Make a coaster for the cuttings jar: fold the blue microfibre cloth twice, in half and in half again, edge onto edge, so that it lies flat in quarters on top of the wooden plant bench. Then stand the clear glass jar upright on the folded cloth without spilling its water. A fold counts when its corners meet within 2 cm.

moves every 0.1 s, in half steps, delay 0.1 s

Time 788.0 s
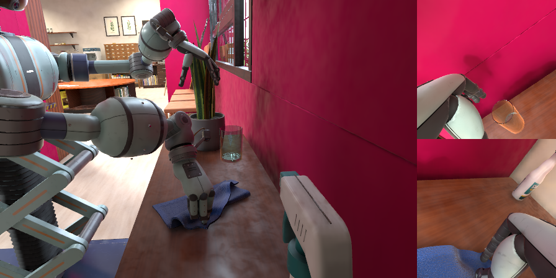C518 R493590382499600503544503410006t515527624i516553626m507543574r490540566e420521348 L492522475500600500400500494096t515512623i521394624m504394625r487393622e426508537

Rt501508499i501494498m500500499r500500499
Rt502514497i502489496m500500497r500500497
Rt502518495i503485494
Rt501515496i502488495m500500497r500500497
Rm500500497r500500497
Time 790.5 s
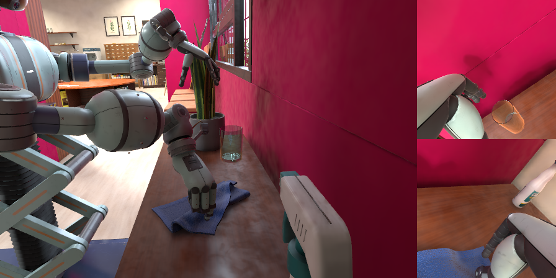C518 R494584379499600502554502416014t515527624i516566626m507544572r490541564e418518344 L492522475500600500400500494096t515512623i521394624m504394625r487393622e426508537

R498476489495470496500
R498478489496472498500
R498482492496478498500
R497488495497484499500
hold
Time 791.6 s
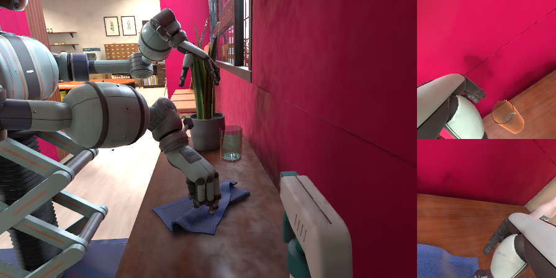C518 R495580377501600499573498432017t515525625i515569626m507544574r490540566e413515338 L492522475500600500400500494096t515512623i521394624m504394625r487393622e426508537

R499538498511498510500
R499536498507498508500
R499530498
R497526499501500502500
R496516500
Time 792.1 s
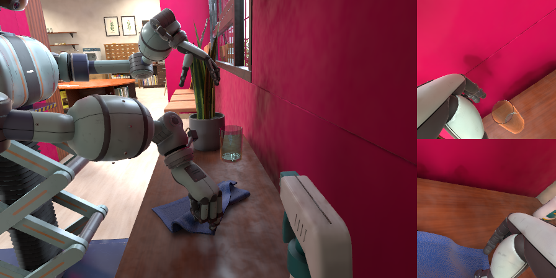C518 R495589377495600505574507433017t515525625i515569626m507544574r490540566e414518339 L492522475500600500400500494096t515512623i521394624m504394625r487393622e426508537

hold
hold
R497506502494500494500
R495508503490500487500i499501500
hold
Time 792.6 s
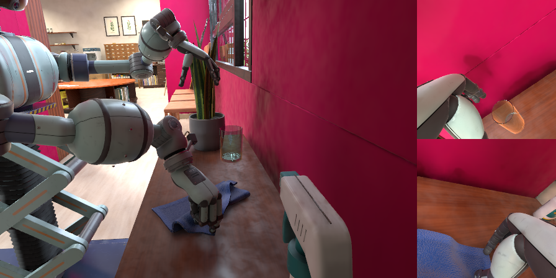C518 R495590377498600502574503433016t515525625i515568626m507544574r490540566e414519339 L492522475500600500400500494096t515512623i521394624m504394625r487393622e426508537

hold
Ri500501500
hold
Rt500502500i500498500
Rt500505500i500495500
hold
Rt500505500i500494500
Rt501505500i501494500
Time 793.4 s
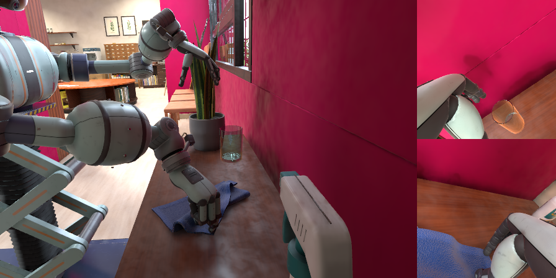C518 R495590377501600501574500433012t515528625i515565626m507544574r490540566e413519339 L492522475500600500400500494096t515512623i521394624m504394625r487393622e426508537

Rt501505500i501494500
Rt500505500i501494500
Rt500506500i501494500
R496506500t500506500i501494500
Rt500507499i501493499
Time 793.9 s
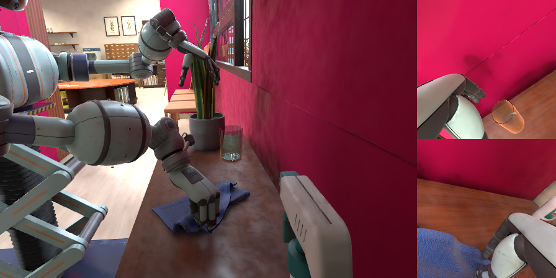C518 R495590377501600501574500433003t515533625i516558626m507544574r490540566e413519339 L492522475500600500400500494096t515512623i521394624m504394625r487393622e426508537

Rt500507499i500493499
Rt500507500i500494499
Rt501503500i501494499
Rt501505498
Rt501512496i502488496m500500498r500501498
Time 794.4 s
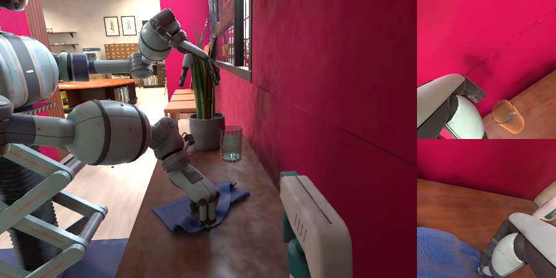C518 R495590377501600501574500433000t514537626i516553626m507544574r490540566e413519339 L492522475500600500400500494096t515512623i521394624m504394625r487393622e426508537

Rt502519493i503482493m500500497r500500497
Rt502521492i503480491
Rm500500497r500500497
Rt502519493i502484492m500500497r500500497
Rm500500497
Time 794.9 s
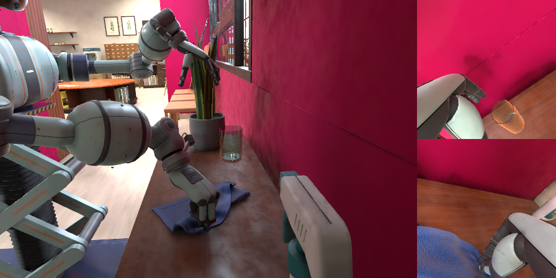C518 R495590377501600501574500433000t514540624i519547624m507544571r490540563e413519339 L492522475500600500400500494096t515512623i521394624m504394625r487393622e426508537

Rm500500497r500500497
Rm500500497
Rm500500497r500501497
R498504497m500500497r500501497
R504504491m500500497
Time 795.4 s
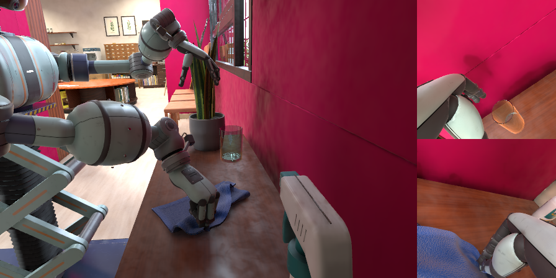C518 R495590377501600501574500433000t513541624i519548624m507544566r490540559e413519339 L492522475500600500400500494096t515512623i521394624m504394625r487393622e426508537

R511504484r500501498
R513504483m500501498r500501499
R510504485r500502499
R504504491
hold
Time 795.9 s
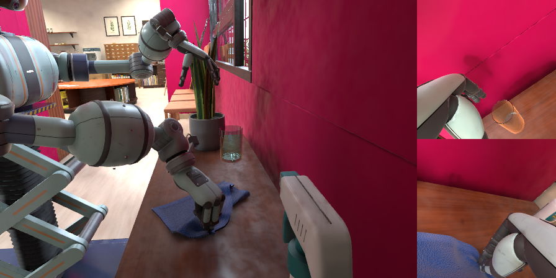C518 R497590374500600501574500433000t512540624i519547624m507545563r490542556e414519339 L492522475500600500400500494096t515512623i521394624m504394625r487393622e426508537

hold
hold
R496486500
R494470501
R495460503
R495460503
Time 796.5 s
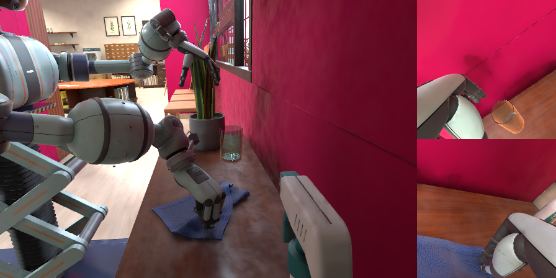C518 R497588374500600501574500433000t511541624i519547624m507545563r490543556e413518339 L492522475500600500400500494096t515512623i521394624m504394625r487393622e426508537

R495476503
R497492499
Ri501486493
hold
Ri501486494
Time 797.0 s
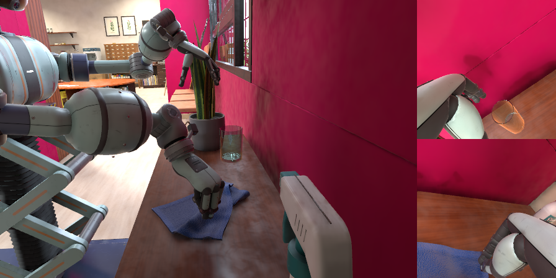C518 R497583374500600500574500433000t511542624i519548625m507545563r490543556e413516338 L492522475500600500400500494096t515512623i521394624m504394625r487393622e426508537

R497496499497506499500t504507497i500495498m500499502r500499502
R499494498497516499500t503488500i499514501m500499506r500497506
R500494496500524500500t503478501i498525502m500498509r500498506
R501494495500528500500t502477500i498528501m500499508r500499505
R501492495499532498500m500500506r500499506
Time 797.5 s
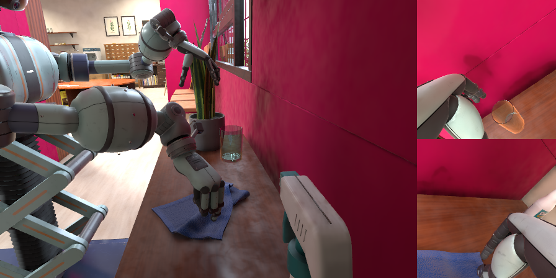C518 R498582373500600500564499423011t514528624i517564627m507543570r490541561e415516340 L492522475500600500400500494096t515512623i521394624m504394625r487393622e426508537

R501492495499534498500t500493500i499507499
R500492493499534498500t501498500
R499492494498534501500
R499492494498532501500
R501492495499528498500t501501500
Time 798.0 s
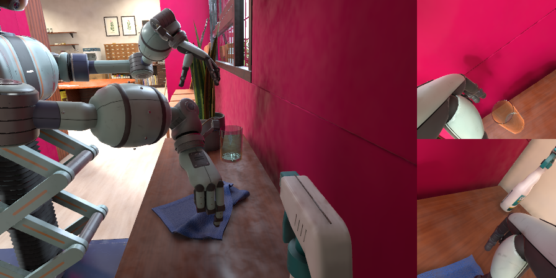C518 R498580372500600498537498407028t515517624i516576626m507544574r490540566e420517346 L492522475500600500400500494096t515512623i521394624m504394625r487393622e426508537

R500494496499522498500
R499496498500516500500
hold
hold
hold
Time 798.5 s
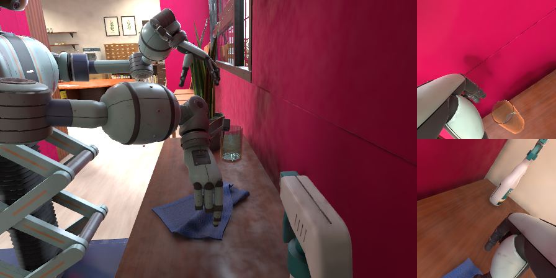C518 R499579371501600498522498403027t515518624i516576626m507544574r490540566e422517351 L492522475500600500400500494096t515512623i521394624m504394625r487393622e426508537

R497518502503502501500
R499538505507502500500
R500544507507502500500
R499538505505502501500
R498530504
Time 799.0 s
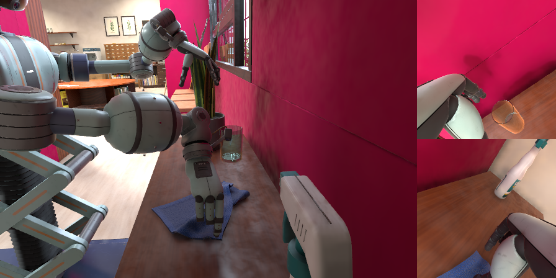C518 R499587372500600502521502402027t515518624i516576626m507544574r490540566e423520352 L492522475500600500400500494096t515512623i521394624m504394625r487393622e426508537

R496524500
R497514499
hold
hold
Ri500499500
Rt500501501i500498500
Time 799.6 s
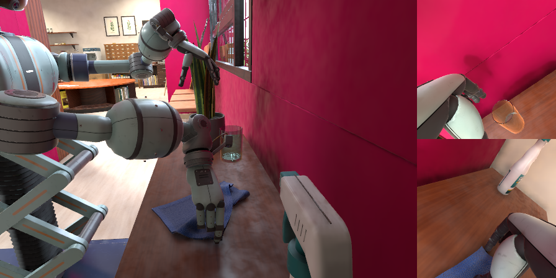C518 R500591372500600502520502402027t515518624i515576625m507544574r490540566e423522353 L492522475500600500400500494096t515512623i521394624m504394625r487393622e426508537

R496506500t500505500i500495500
R495506503503500501500
Rt500505500i500494500
R495508503t500505500i500494500
R494508506
Rt500505500i500492500
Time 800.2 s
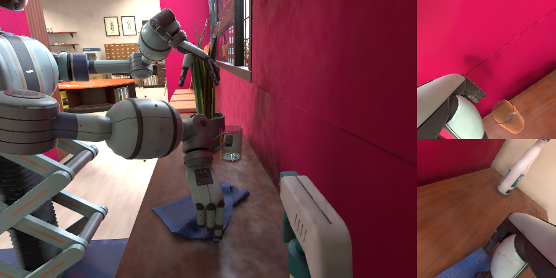C518 R500590373500600503520503402022t515522625i514574626m507544574r490540566e423522353 L492522475500600500400500494096t515512623i521394624m504394625r487393622e426508537

R494508506t501505500
R494508506i501491499
R494508506t500505500i501490499
R494508506t500505500i501490499
R494508506t500505500
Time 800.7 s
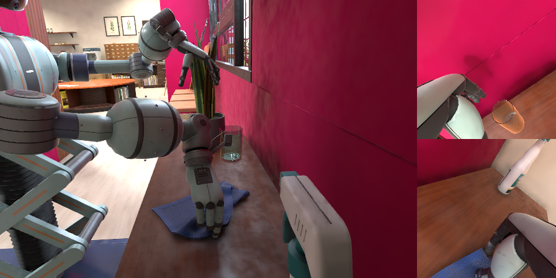C518 R499591374500600503520503402012t515528625i515566626m507544574r490540566e423522354 L492522475500600500400500494096t515512623i521394624m504394625r487393622e426508537

Rt500504500i501494500
R495506503t501505500i501494500
R495508503t500505500i501494500
R495508503t500506500i501493500
Rt501506500i501493500
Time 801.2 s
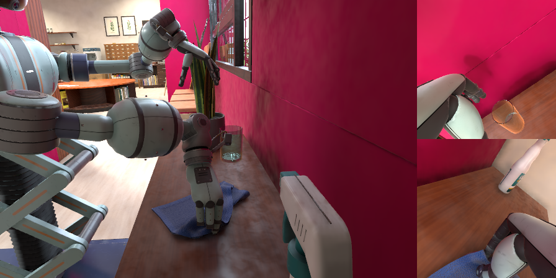C518 R499591375500600504520504402003t515533625i516558626m507544574r490540566e423522354 L492522475500600500400500494096t515512623i521394624m504394625r487393622e426508537

Rt501507499i501493499
Rt500502499i501492498
Rt500505499i500496499
Rt501511497i501490497m500500499r500501499
Rt502518495i503484494m500500497r500500497
R495506499t503522493i504480492
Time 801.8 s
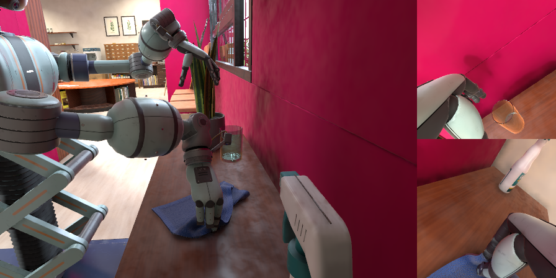C518 R499590375500600504520504402000t515535625i516553626m507544574r490540566e423522354 L492522475500600500400500494096t515512623i521394624m504394625r487393622e426508537

R495504496t502522492m500500497r500500497
Rm500500497r500500497
Rm500500497r500500497
Rm500500497r500500497
R496504498m500500497r500500497
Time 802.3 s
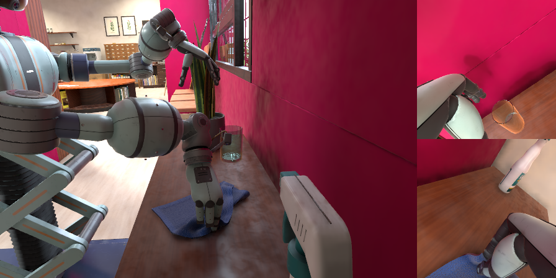C518 R499590375500600504521504402000t515536625i516552626m507544569r490540561e423522354 L492522475500600500400500494096t515512623i521394624m504394625r487393622e426508537

Rm500500497
Rm500500497r500501497 Li499500500m500507500r500502500
Rm500500497 Li497500500m500533494r500520501
Rm500501498 Li495500500m501556473r501552487
Rm500501498r500501499 Li495500500m502552456r502563458
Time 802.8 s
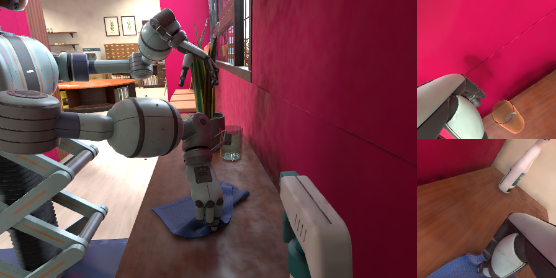C518 R499590375500600504520504402000t515536625i516552626m507544564r490541557e423522354 L492522475500600500400500494092t515512623i519394624m504415623r488405623e426508537

Rr500502499 Lm502529460r502544447
Lm501509477r502516459
Lm501503491r501502485
Lm500501494r500500494
Lm500500496
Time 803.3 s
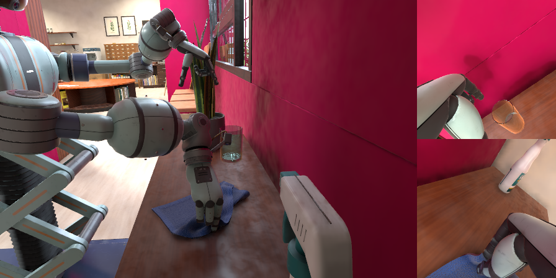C518 R499590375500600504520504402000t515536625i516552626m507545563r490543556e423522354 L492522475500600500400500494071t515512623i515395624m506457578r490460569e426508537

L498502497t500498501i500507502
L501516483499504498500t500495502i500511502
L507534465501510497500t500492501i500513501
L514554445500514496500t500490501i500512500
L516568430499518494500t500490500i500510500
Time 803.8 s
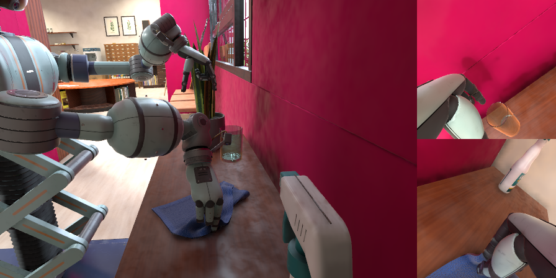C518 R499590375500600504520504402000t515536625i516552626m507545563r490543556e423522354 L494529468502600500400502501056t515504625i515409625m506457574r490460566e427512534

L518572424499520494500t500489500i500510500
L518574424499520494500t500489500i500511500
L518574424499518494500t500489500i500511500
L518574424498518492500t500489500i500511500
L518574424498520492500t500490500i500507500e501530443
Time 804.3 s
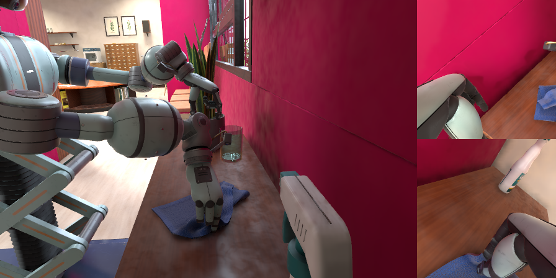C518 R499590375500600504520504402000t515536625i516552626m507545563r490543556e423522354 L500547449507600498402507517034t515490625i515424626m506457574r490460566e428520524

L518574424499520494500t500490500i500505500
L519572426497520495500t500491500i500504500
L516572425496520493500t500498499i500505499
L515572428498518492500t501489497i502516496m500500498r500499498e497510428
L514568434499518494500t500499500i500501500m500499500r501500500e498488427
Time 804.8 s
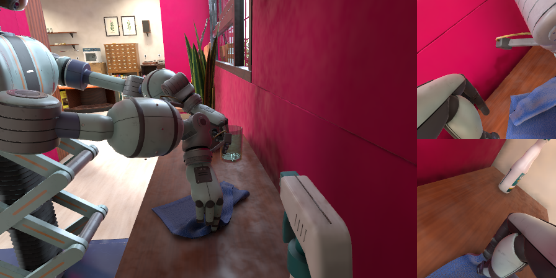C518 R499590375500600504520504402000t515536625i516552626m507545563r490543556e423522354 L506570427512599495408513537016t516477624i516435624m506457574r490460566e427528505

L512548449499514494500t500498500i500501500m500500501e497484437
L507530465498508497500t500489498i500507498m500500499r500500499e493492446
L502514485499504498500t499500501i499496501m500500501r499500500e495498464
L498502497
Lm500500501r500500501
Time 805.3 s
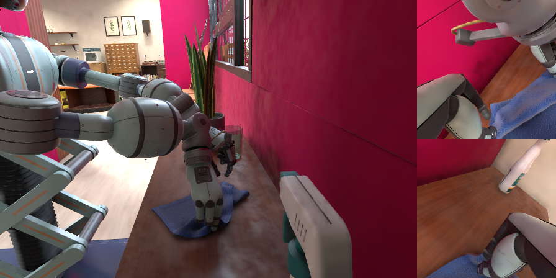C518 R499590375500600504520504402000t515536625i516552626m507545563r490543556e423522354 L508578418514599494411516544007t515470623i516438624m506456574r490460565e427525496

hold
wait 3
L494498501
hold
hold
hold
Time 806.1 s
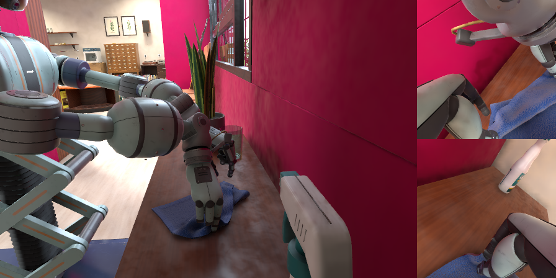C518 R499590375500600504520504402000t515536625i516552626m507545563r490543556e423522354 L508578418514599493411516543015t515475625i515432626m506456574r490460566e427525497

L496518505501500502500
L497534507502500503500
L496538505502500503500
L495532503
L495528503501500502500
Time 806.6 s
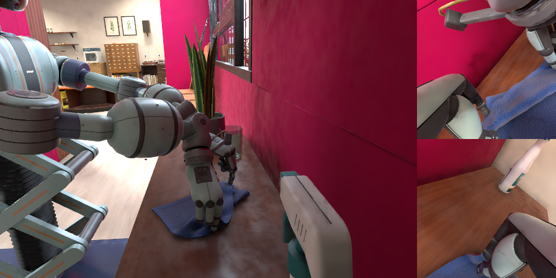C518 R499590375500600504520504402000t515536625i516552626m507545563r490543556e423522354 L508585419512599494411513544015t515475625i515432626m506456574r490460566e426528495

L495522503
L494510501
hold
hold
L497500502503500510500t501496500i500502500
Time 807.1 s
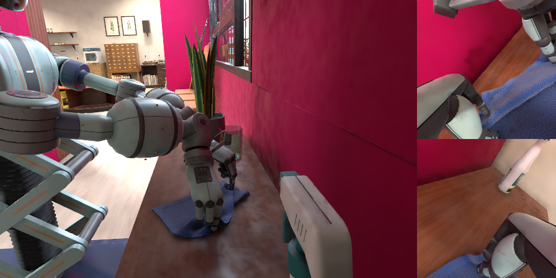C518 R499590375500600504520504402000t515536625i516552626m507545563r490543556e423522354 L508589419512599495411513544015t514474625i515432626m506456574r490460566e425530493

L498496501506500515500t501493500i500506500
L497496499506500510500
L496498500t500494500i500506500
L496498500t500495500i501507500
Lt500495500i501507500
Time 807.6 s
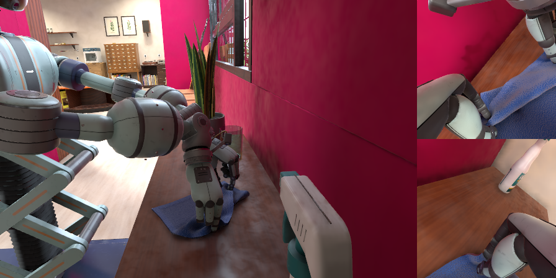C518 R499590375500600504520504402000t515536625i516552626m507545563r490543556e423522354 L509588419504600498410505544005t515467625i515437626m506457574r490460566e424527486

L494500501t500494500i501507500
L494500501t500494499i501508499
L495498503t500494500i501508499
Lt500493499i501508498
Lt500497499i501508498
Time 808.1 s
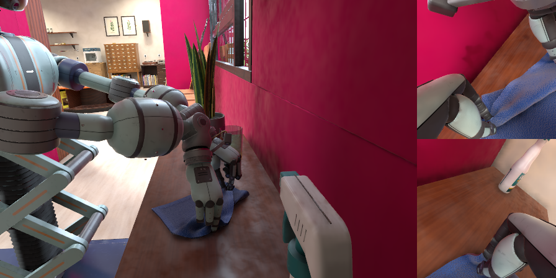C518 R499590375500600504520504402000t515536625i516552626m507545563r490543556e423522354 L511588418504600498410505544000t515463626i516445627m506457574r490460566e423527482

L489500504t500494498i501505499
Lt500488496i502511496m500500499r500500499
Lt501481494i503517494m500500497r500500497
Lt502476492i504520492
Lm500500497r500500497
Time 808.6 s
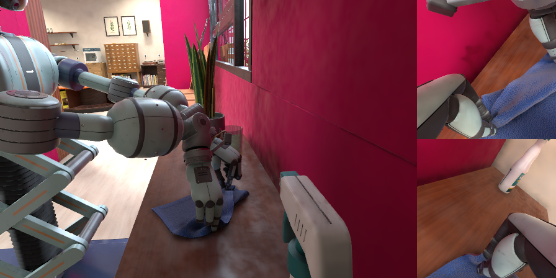C518 R499590375500600504520504402000t515536625i516552626m507545563r490543556e423522354 L511588418504600498410505544000t516464626i517448626m506456572r490460564e423527481

Lm500500497r500500497
Lm500500497
R495502499498498501500 L489498504500502500500m500500497r500500497
R491492501498492501500 L490494506499504498500m500500497r500499497
R488478503496486500500 L491490508497506495500m500500497
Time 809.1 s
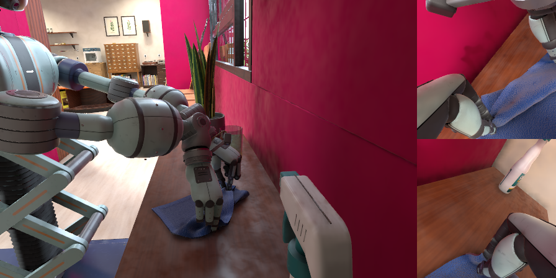C518 R499590375500600503522503402000t515536625i516552626m507545563r490543556e423522354 L511588418504600498411505545000t515462626i516446626m506456568r490460560e423526481

R485464506495478499500 L492488510496506493500m500500497r500499497
R481458511496472498500 L492486510496506493500m500500497r500499498
R477462509497470499500 L491486508496506493500i504521491
R476468510498466501500 L492486507496508493500m500499498r500499499
R475472513500466500500 L492490507497510495500r500499499
